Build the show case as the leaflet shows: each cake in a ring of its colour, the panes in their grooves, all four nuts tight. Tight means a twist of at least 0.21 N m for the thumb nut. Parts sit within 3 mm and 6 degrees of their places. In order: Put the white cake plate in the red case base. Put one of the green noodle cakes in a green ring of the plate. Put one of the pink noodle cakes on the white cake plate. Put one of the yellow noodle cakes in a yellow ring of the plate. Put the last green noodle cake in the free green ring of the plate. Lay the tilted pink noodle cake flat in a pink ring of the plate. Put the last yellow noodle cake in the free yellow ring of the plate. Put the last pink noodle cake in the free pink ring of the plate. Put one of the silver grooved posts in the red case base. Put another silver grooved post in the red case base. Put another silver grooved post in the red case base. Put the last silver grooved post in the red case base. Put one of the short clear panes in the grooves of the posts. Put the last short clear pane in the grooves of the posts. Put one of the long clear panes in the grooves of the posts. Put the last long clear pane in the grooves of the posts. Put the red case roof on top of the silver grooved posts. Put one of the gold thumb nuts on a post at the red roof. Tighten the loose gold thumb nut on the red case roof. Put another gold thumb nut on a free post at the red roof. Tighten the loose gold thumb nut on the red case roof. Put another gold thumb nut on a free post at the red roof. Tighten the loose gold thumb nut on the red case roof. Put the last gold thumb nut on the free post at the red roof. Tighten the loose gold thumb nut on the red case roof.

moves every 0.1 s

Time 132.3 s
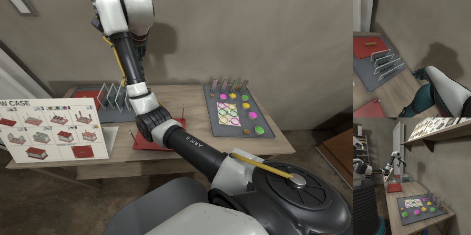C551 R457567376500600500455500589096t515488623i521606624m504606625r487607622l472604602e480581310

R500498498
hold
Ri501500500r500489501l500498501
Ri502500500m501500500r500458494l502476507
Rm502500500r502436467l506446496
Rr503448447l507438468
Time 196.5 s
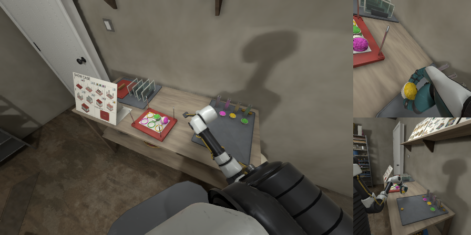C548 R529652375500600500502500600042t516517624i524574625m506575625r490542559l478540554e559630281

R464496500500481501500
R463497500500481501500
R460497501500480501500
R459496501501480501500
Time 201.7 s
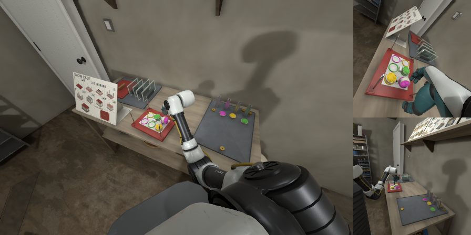C548 R486636376500600503433498574058t515511624i524584625m507583625r490540566l478539559e522629293

R554488502501519499500t500498500i500502500m500502500
R555492503500520500500
R554496504500520500500i500501500
R552498504500520500500
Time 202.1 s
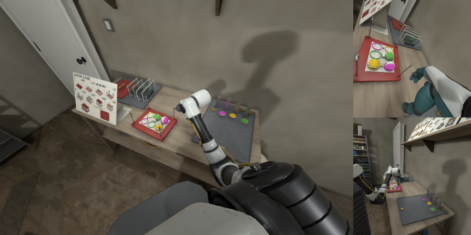C548 R511633378501600504460497591061t515509624i524585625m507585625r490540566l478539559e544629293

R549497504500520499500
R546497505500519499500
R543497507500519499500
R542497507499520500500
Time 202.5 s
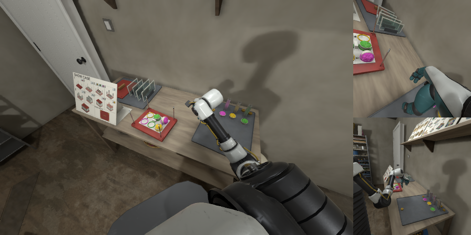C548 R530633381502600503487498599061t515509624i524585625m507585625r490540566l478539559e565623293

R541497507499520500500
R540497507500520499500
R539498508500520499500
R539498509499520499500
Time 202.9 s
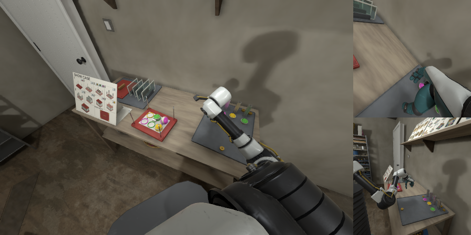C548 R547632384503600501515498599061t515509624i524585625m507585625r490540566l478539559e579614294

R539498509499520499500
R538498509499520499500
R538498509500519499500
R539498509500519499500
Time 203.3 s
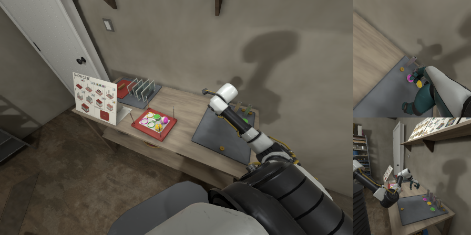C548 R564632388504600499542499591061t515509624i524585625m507585625r490540566l478539559e586607296

R540499509500520499500
R540499509499520499500
R539498508500520499500
R541498507500520499500
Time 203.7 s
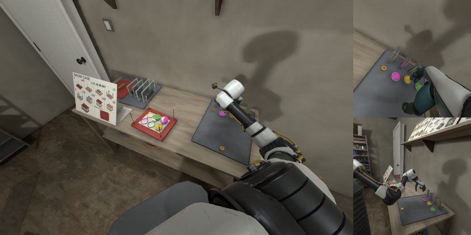C548 R581632392504600497567500575061t515509624i524585625m507585625r490540566l478539559e588602298

R542499505500519499500
R543500503501519500500
R546503502501520500500
R550507501501520500500
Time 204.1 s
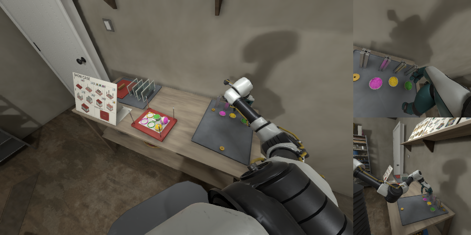C548 R600634394502600497585500553061t515509624i524585625m507585625r490540566l478539559e589598301

R551514500502519500500
R549522499502518501500
R540533498502514501500
R529545498502510500500
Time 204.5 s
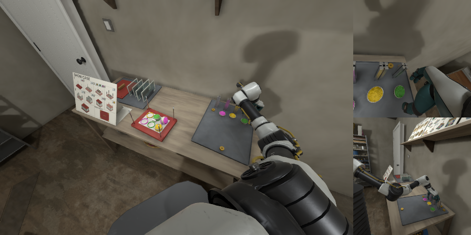C548 R619645393500600499595501532061t515509624i524585625m507585625r490540566l478539559e586598304

R516546498501506500500
R506537498
R500521499
R498509499
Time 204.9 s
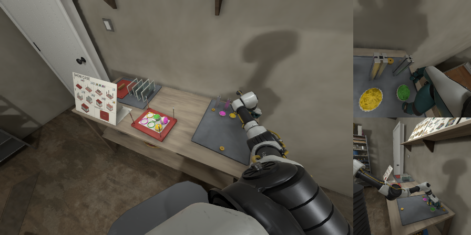C548 R622659393499600499596501528061t515509624i524585625m507585625r490540566l478539559e579603306

hold
hold
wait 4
R499497498
hold
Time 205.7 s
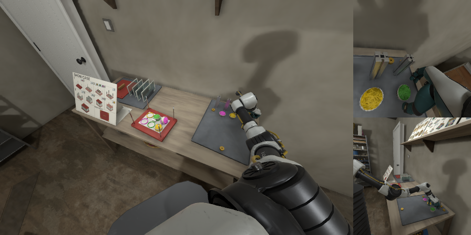C548 R622659394500600499596501529061t515509624i524585625m507585625r490540566l478539559e578604307

hold
hold
R498508500501500499500t500504500i500498500m500498500
R498517501t500506500i500497500m500497500r500500498l501501498
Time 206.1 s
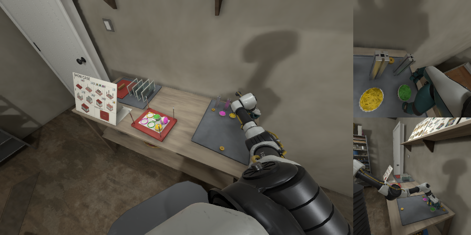C548 R622661394500600500596500529059t515510624i524584625m507584625r490540566l478539559e578604307

R498521500501501500500t500503500i500499500m500499500r500499500l501500500
R499518500t500506500i500497500m500497500r500500498l500501499
R499511499t500499500i500499500m500499500r500500501l500500502
Rl500500501
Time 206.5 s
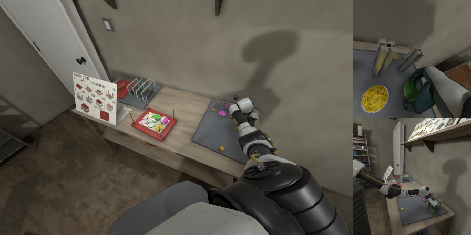C548 R622668394500600500596500528053t515514624i524582625m507582625r490540565l479539559e572606310

hold
Rt500504500i500495500m500495500
hold
Ri500495500m500495500
Rt500504500i500495500m500495500
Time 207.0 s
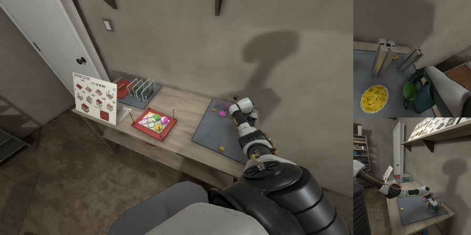C548 R622668394500600501596500528046t515516624i524578625m507578625r490540566l479539559e572606310

Rt500504500i500495500m500495500
Rt500499500i500495500m500500499
Rt500502500i500499500m500499500
Rt500507499i500499500m500497499r500500498l500500499
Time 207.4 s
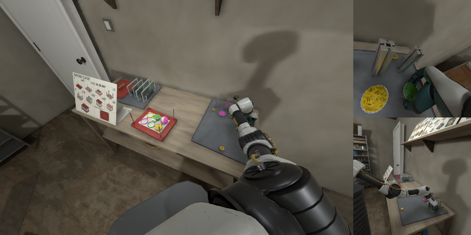C548 R622668394500600501596500528044t515516625i524574626m507576625r490540566l479539559e572606310

Rr500500497l501500497
Ri499498499m500496499
Ri499497499r500500497
Rr500500497l500500498
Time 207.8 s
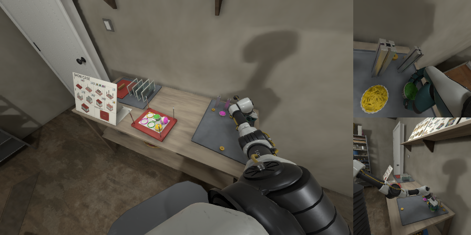C548 R622668394500600501596500528042t515517624i524574625m507575625r490540563l479539557e572606310

R499490498
R499477498
R498468498500499500500r500501498l500501499
R494466498500497500500
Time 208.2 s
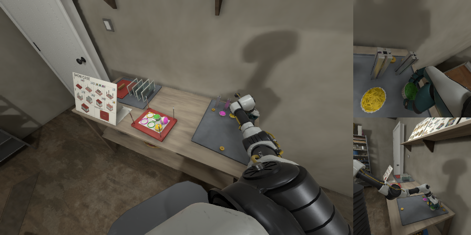C548 R622661394500600501596500528042t515517624i523574625m507575625r490540560l479539555e577605307

R485471496500494501500
R475475495500490501500
R465480494499486501500
R457483494499483502500
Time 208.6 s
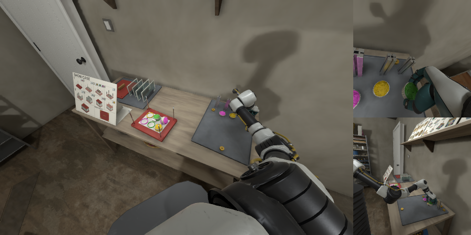C548 R612651393500600500591500541042t515517624i523574625m507575625r490541559l478540554e586602300

R453485494499481502500
R451486493499480502500
R451487493499480502500
R451488494499481502500
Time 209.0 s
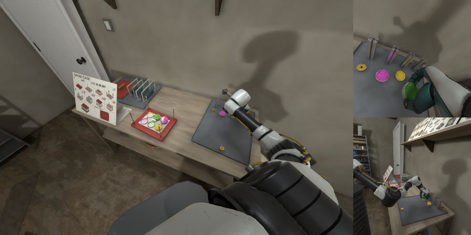C548 R593646390498600499577502564042t515517624i523574625m507575625r490541559l478540554e592600294

R451488495499480502500
R449488496499480502500
R449487497499480501500
R449486499500481501500
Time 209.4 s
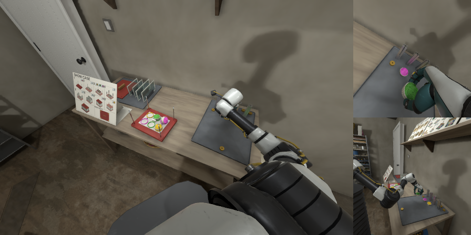C548 R573642389497600497556504583042t515517624i523574625m507575625r490541559l478540554e589604294

R450486499500481501500
R449487498500480501500
R450487497499480500500
R449486498499480500500
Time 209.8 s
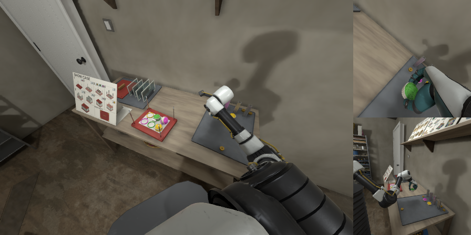C548 R552637388497600495531505595042t515517624i523574625m507575625r490541559l478540554e577613296

R448485499500481500500
R448485499500481501500
R449486499500481500500
R450487499500480500500
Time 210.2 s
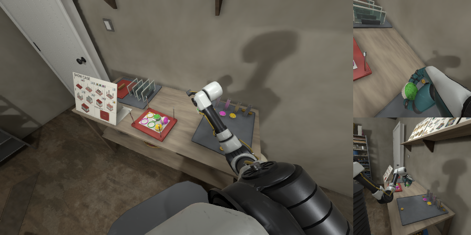C548 R531631388499600495504505600042t515517624i523574625m507575625r490541559l478540554e558621301

R450489499500480500500
R451488499500481500500
R451489498500481501500
R453490498500480501500
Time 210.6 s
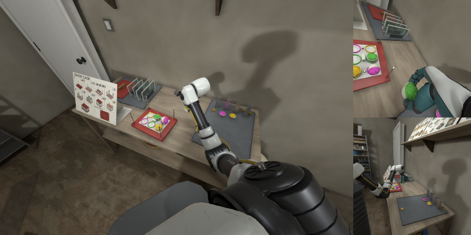C548 R511627388500600494476506597042t515517624i523574625m507575625r490541559l478540554e538623305

R455492497501480501500
R457492496501481501500
R458494494501481501500
R458495495501481501500
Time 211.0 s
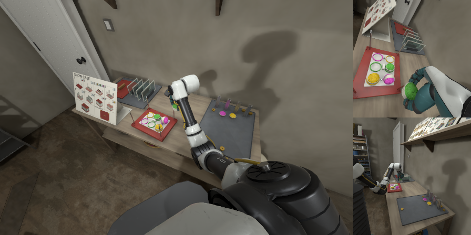C548 R493625387500600495449504586042t515517624i523574625m507575625r490541559l478540554e524621307

R460498495501481501500
R461500496501480501500
R463503496501480501500
R465505496501481501500
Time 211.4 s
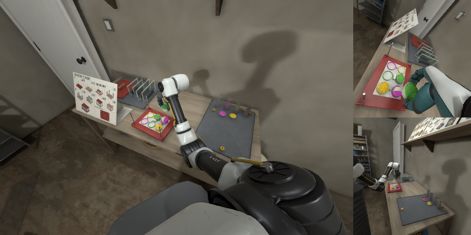C548 R477626386501600496427503568042t515517624i523574625m507575625r490541559l478540554e513617308

R467507496501481501500
R468509496502481501500
R472512496502481501500
R475515496501481502500
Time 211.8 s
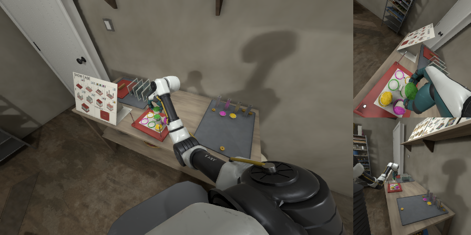C548 R466629385501600498413502549042t515517624i523574625m507575625r490541559l478540554e507614308

R479518497501481501500
R481521498501481501500
R482524498501480501500
R486527498501480501500
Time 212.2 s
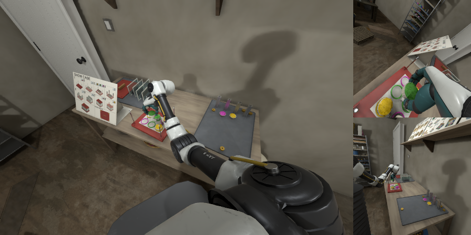C548 R456640384500600499402500519042t515517624i523574625m507575625r490541559l478540554e504611310

R490530498501481500500
R494533498501482500500
R496530498500485501500
R498521498500489501500
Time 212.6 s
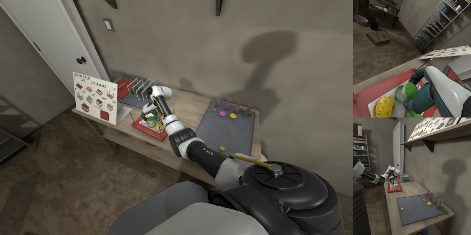C548 R453653384500600499400499494042t515517624i523574625m507575625r490541559l478540554e503606314

R498511499501494500500
R499503499501498500500
hold
hold
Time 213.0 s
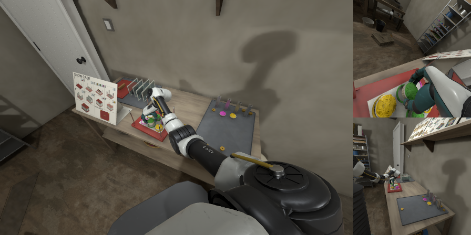C548 R453656384499600500401499488042t515517624i523574625m507575625r490541559l478540554e503605316

hold
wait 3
R500499498i501498500m499495499r500501499l500501499
hold
hold
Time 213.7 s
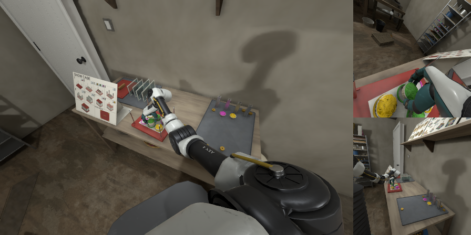C548 R453657384499600500401499488042t515517624i524574625m506575625r490542559l478541553e503605316

hold
R500504498501500499500
R500510498
R500513498
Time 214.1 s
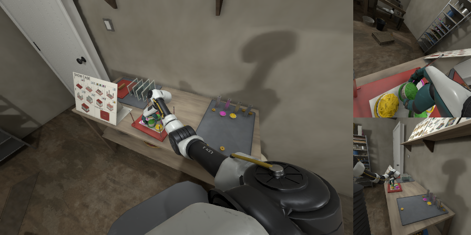C548 R453660384500600500401500488042t515517624i525574625m506575625r490542558l478541553e503605315

R499509499501500500500
R499504499
hold
R500499498
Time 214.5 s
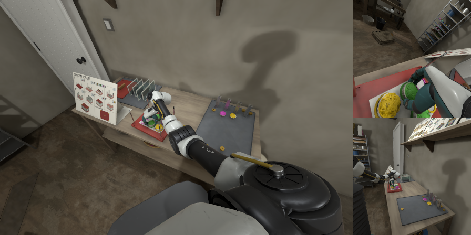C548 R453662384500600501401500489042t515517624i525574625m506575625r490542558l478541553e503605315

hold
hold
Rt500503500i499499500m500498500
Rt499500500i500499500m500499500
Rt500498500i500502500m500502500
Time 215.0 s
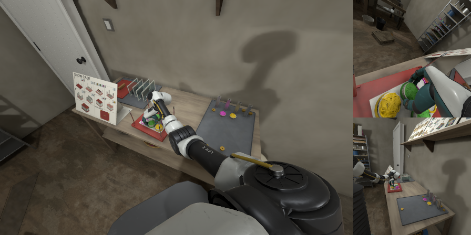C548 R453662384500600501401500488043t515516625i524574625m506575626r490542558l478541553e503605315

Rt500496500i501505500m500504500
Rt500494500i500508500m500507500r500500502l500500501
Rt500496500m500505500r500500503l501498503
Rt500498500i499503500r500500504
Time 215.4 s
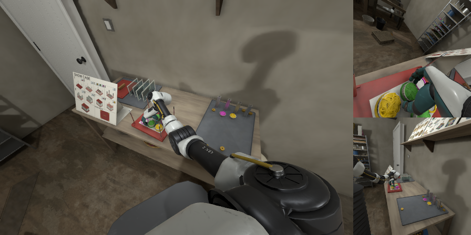C548 R453662384500600501401500488055t515511625i525581625m506582626r490542561l479540555e503605315

Rr499500503l500500502
R500492499l500500502
R500481499m501500500r500500502
R500476498500503500500r500500502l501499503
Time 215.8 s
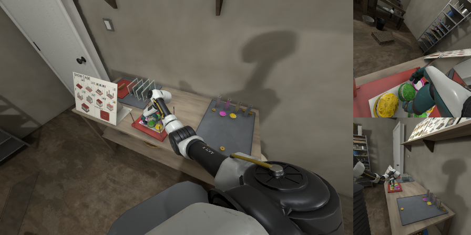C548 R453658384500600501401500489056t515511625i524582625m506582626r490542564l479539558e503605315

R501480498500508501500l500500502
R504485499500513501500i500501500r500499501
R510484501501516501500r500499501
R517482502501518502500m500501500
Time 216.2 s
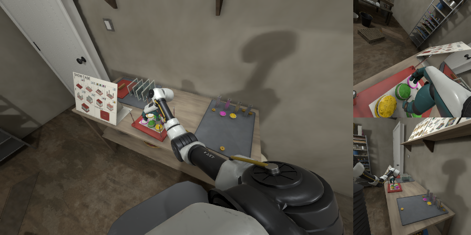C548 R456651384498600502400498508056t515511625i524582625m507582626r490541565l478539559e505611311

R524480503500518502500r500499501
R528480503500517501500
R528480501500517500500
R526481499500517500500
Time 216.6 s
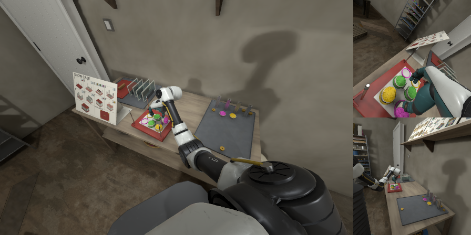C548 R467644386497600503406497533056t515511625i524582625m507583626r490540566l478540559e513618307

R524481499500517500500
R521483499501514501500
R516486499501511501500
R510490499500507500500
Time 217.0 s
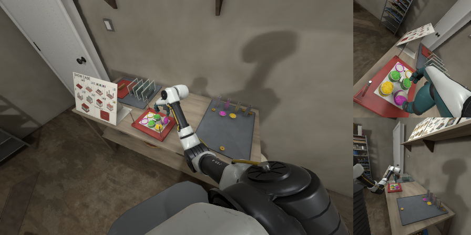C548 R475638386497600504414495550056t515511625i524582625m507583626r490540566l478540559e518621304

hold
hold
hold
R500498499
B500500501
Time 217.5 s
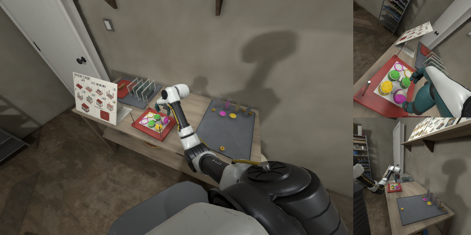C548 R476637386497600504414496551056t515511625i524582625m507583626r490540566l478540559e519621304

B500500511
B500499528
B500499544
B500499554
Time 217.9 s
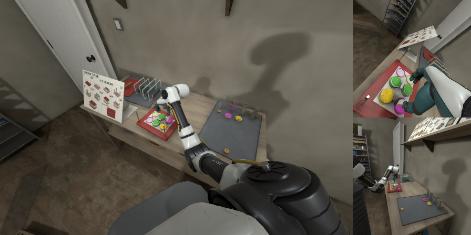C548 R476637386497600504414496551056t515511625i524582625m507583626r490540566l478540559e519621305

B501500555
B501500547
B500500531
R500498498 B500499513
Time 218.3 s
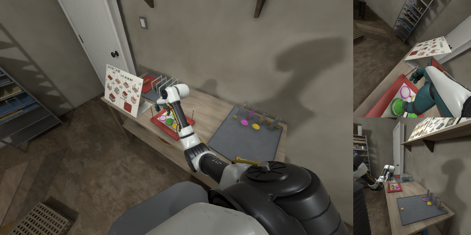C548 R476637386497600504414496551056t515511625i524582625m507583626r490540566l478540559e519621304

hold
hold
hold
hold
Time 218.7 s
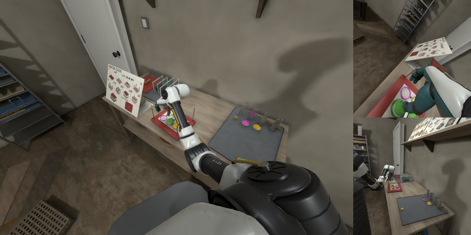C548 R476637386497600504414496551056t515511625i524582625m507583626r490540566l478540559e519621304

hold
R500502499e502504501
R500510499e502511501
R500519498e502520500
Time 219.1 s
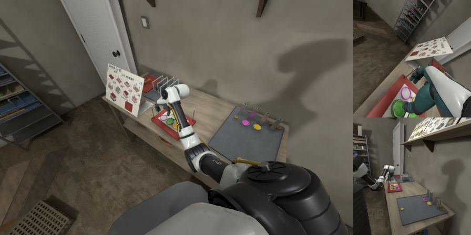C548 R476638386497600504414496551056t515511625i524582625m507583626r490540566l478540559e519622304

R500523498e501524500
R500523499e501525501
R499518499e501523503
R499509499e500518504
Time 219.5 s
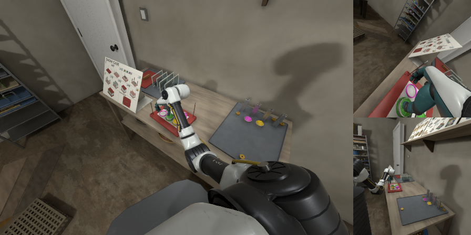C549 R477639384497600504414496551056t515511625i524582625m507583626r490540566l478540559e520622302

R499500499
R500496499
hold
hold
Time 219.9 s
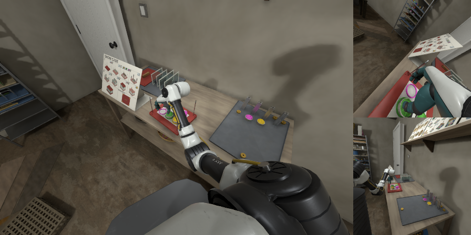C549 R477636384497600504414495551056t515511625i524582625m507583626r490540566l478540559e520622303

hold
R503498499500505500500
R507497499500510501500
R511496499500515501500
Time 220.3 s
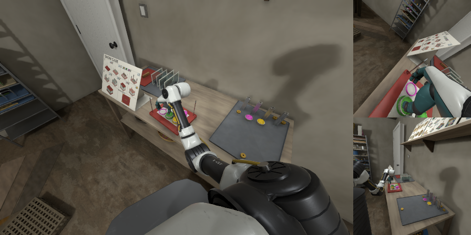C549 R478636384497600504418495557056t515511625i524582625m507583626r490540566l478540559e521623301

R514496499500517501500
R515496499501518501500
R516497499501519501500
R515498499500519501500
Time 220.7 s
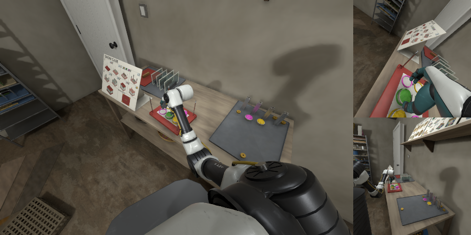C549 R485635384496600505435493576056t515511625i524582625m507583626r490540566l478540559e523626297

R515499499500519502500
R514499499500518502500
R513498498500518501500
R512498498500518501500
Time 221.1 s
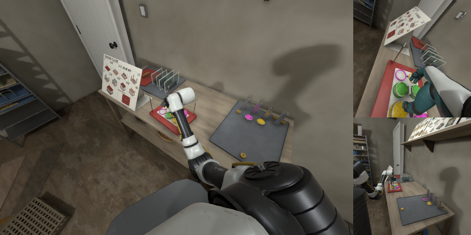C549 R491635384495600506458492590056t515511625i524582625m507583626r490540566l478540559e523628294

R512499499500518501500
R511499499501518501500
R510499499501519501500
R510498499501519502500
